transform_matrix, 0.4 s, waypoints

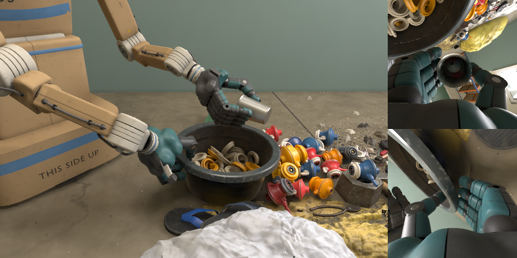R 590 204 151, -8 74 -67, -50 -61 -61, 30, tips 0 -30 179, 43 26 183, 14 26 183, -14 26 183, -43 26 183. L 681 402 288, 84 28 -46, -5 89 45, 59, tips 0 49 180, 43 -35 184, 14 -35 184, -14 -35 184, -43 -35 184. Camera 1077 -293 624, -58 66 -47, 74 67 2
right matrix: 0.861 -0.501 -0.080 0.590 -0.287 -0.612 0.737 0.204 -0.419 -0.612 -0.671 0.151; gripper: 0.030; thumb: 0.000 -0.030 0.179; index: 0.043 0.026 0.183; middle: 0.014 0.026 0.183; ring: -0.014 0.026 0.183; little: -0.043 0.026 0.183
left matrix: -0.538 -0.046 0.842 0.681 0.360 0.890 0.279 0.402 -0.762 0.453 -0.462 0.288; gripper: 0.059; thumb: 0.000 0.049 0.180; index: 0.043 -0.035 0.184; middle: 0.014 -0.035 0.184; ring: -0.014 -0.035 0.184; little: -0.043 -0.035 0.184

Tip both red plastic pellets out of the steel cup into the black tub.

right matrix: 0.855 -0.514 -0.069 0.591 -0.302 -0.601 0.740 0.204 -0.422 -0.612 -0.669 0.151; gripper: 0.016; thumb: 0.000 -0.016 0.175; index: 0.043 0.020 0.181; middle: 0.014 0.020 0.181; ring: -0.014 0.020 0.182; little: -0.043 0.020 0.182
left matrix: -0.341 -0.234 0.911 0.693 0.238 0.916 0.324 0.408 -0.909 0.327 -0.256 0.295; gripper: 0.044; thumb: 0.000 0.034 0.177; index: 0.043 -0.028 0.182; middle: 0.014 -0.028 0.182; ring: -0.014 -0.028 0.182; little: -0.043 -0.028 0.182
